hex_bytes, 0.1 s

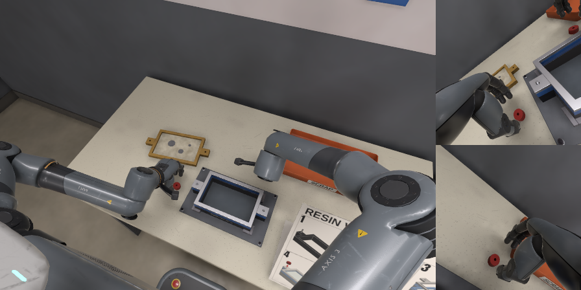R 147 771 413, 0 100 0, 42 0 91, 46, tips 17 16 123, 26 78 125, 6 78 125, -13 40 66. L -175 773 366, 0 100 0, -28 0 -96, 46, tips 17 -16 123, 26 -78 125, 6 -78 125, -13 -40 67. Base. Camera 1699, -3 83 55, 100 3 0

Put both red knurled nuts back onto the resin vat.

80D80183E8008008008648008008008008008008008008008008008007FD7F584080080080085C800800800800800800800800800800800800800800800
